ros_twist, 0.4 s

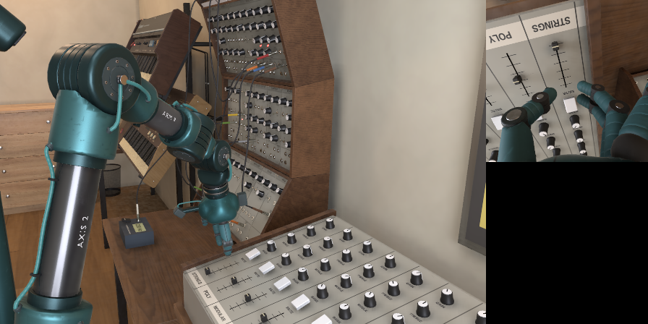R 424 289 231, 18 12 -98, 17 97 15, 28, tips 0 -24 144, 35 103 129, 12 22 146, -12 22 146, -35 102 129. Camera 68 -643 708, 39 89 -26, 92 -40 0

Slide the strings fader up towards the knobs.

twist: {linear: {x: -0.104, y: 0.000, z: -0.096}, angular: {x: -0.07, y: -0.04, z: 0.37}}
gripper: {position: 0.029}
thumb: {thumb_x: 0.000, thumb_y: 0.000, thumb_z: 0.000}
index: {index_x: 0.000, index_y: 0.000, index_z: 0.000}
middle: {middle_x: 0.000, middle_y: 0.000, middle_z: 0.000}
ring: {ring_x: 0.000, ring_y: 0.000, ring_z: 0.000}
little: {little_x: 0.000, little_y: 0.000, little_z: 0.000}
